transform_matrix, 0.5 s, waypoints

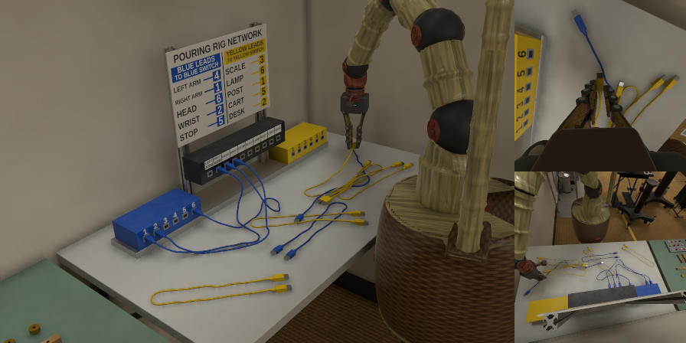R 419 -533 74, 0 0 -100, -99 -11 0, 14. Base. Camera -66 1212 864, 40 -80 -44, -90 -42 -6
matrix: 0.108 -0.994 -0.002 0.419 -0.994 -0.108 -0.004 -0.533 0.003 0.002 -1.000 0.074; gripper: 0.014
base: 0.000 0.000 0.000

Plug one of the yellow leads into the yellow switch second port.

matrix: 0.657 -0.754 -0.001 0.476 -0.754 -0.657 -0.003 -0.487 0.001 0.002 -1.000 0.081; gripper: 0.008
